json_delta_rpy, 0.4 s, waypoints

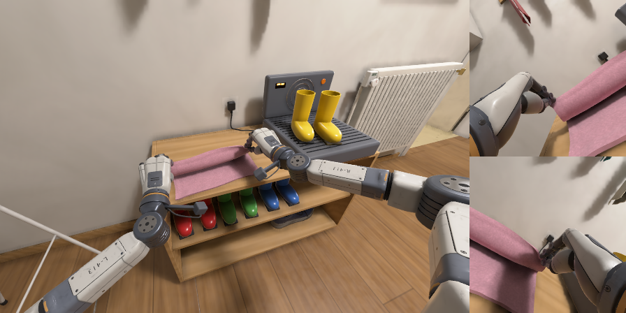R 621 -251 82, 74 12 -66, 65 11 75, 0, tips 14 38 125, 24 49 125, 6 51 126, -10 43 56, -22 42 51. L 601 26 81, 87 -9 -48, -47 5 -88, 0, tips 15 -50 123, 24 -47 125, 6 -49 126, -10 -43 56, -22 -42 51. Head -19 36. Camera 123 -28 430, 77 -26 -59, -32 -95 0

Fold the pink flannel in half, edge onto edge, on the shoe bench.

{"right": {"position": {"x": -0.6, "y": -1.0, "z": -0.2}, "rotation": {"roll": 0.0, "pitch": 0.0, "yaw": -0.1}, "thumb": {"thumb_x": 5.0, "thumb_y": 33.0, "thumb_z": -16.2}, "index": {"index_x": -5.4, "index_y": -16.5, "index_z": -7.8}, "middle": {"middle_x": -0.9, "middle_y": -16.0, "middle_z": -9.4}, "ring": {"ring_x": -0.1, "ring_y": -0.5, "ring_z": 0.5}, "little": {"little_x": 0.6, "little_y": -0.9, "little_z": 0.7}}, "left": {"position": {"x": -0.2, "y": 0.0, "z": -0.1}, "rotation": {"roll": 0.4, "pitch": 0.3, "yaw": -0.2}, "thumb": {"thumb_x": 3.8, "thumb_y": -25.7, "thumb_z": -14.5}, "index": {"index_x": -5.6, "index_y": 14.7, "index_z": -7.1}, "middle": {"middle_x": -1.1, "middle_y": 15.6, "middle_z": -9.7}, "ring": {"ring_x": -0.4, "ring_y": 0.4, "ring_z": -0.1}, "little": {"little_x": 0.5, "little_y": 0.3, "little_z": 0.2}}, "head": {"pan": -0.1, "tilt": 0.3}}
